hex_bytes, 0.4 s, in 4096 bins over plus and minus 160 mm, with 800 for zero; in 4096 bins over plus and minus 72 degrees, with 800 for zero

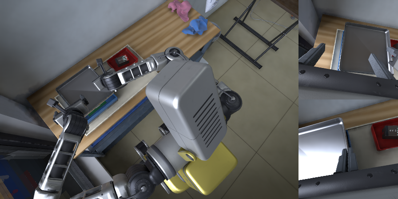R -204 786 389, -44 77 46, 73 0 69, 3. L -299 701 210, -45 72 53, 77 0 64, 110. Base. Camera 1746, 6 94 33, 100 -6 0

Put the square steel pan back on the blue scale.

7DD81184D808807806FFF800800800800800800000800800800
